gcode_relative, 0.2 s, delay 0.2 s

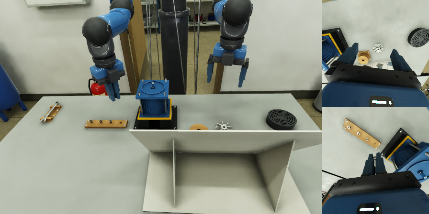R 505 -218 146, 0 0 -100, -68 73 0, 9. L 460 171 169, 0 0 -100, 34 94 0, 94. Camera 1042 -4 525, -78 -7 -63, -5 100 -6

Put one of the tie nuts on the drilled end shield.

T1 G91 G1 X0.7 Y0.8 Z11.5 A0.0 B0.0 C7.5 S7.8
